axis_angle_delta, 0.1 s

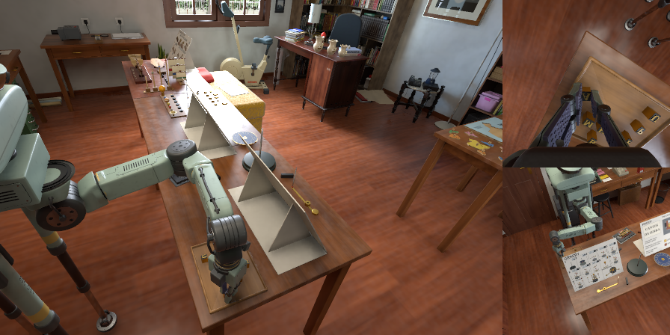R 594 -335 38, 0 0 -100, -50 87 0, 14. Base. Camera 457 -680 746, 37 71 -60, 90 -42 6

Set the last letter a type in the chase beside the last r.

position: 0.0 0.0 0.6; rotation: 0.76 -0.31 0.56 0.1; gripper: 1.0
base: 0.0 0.0 0.0
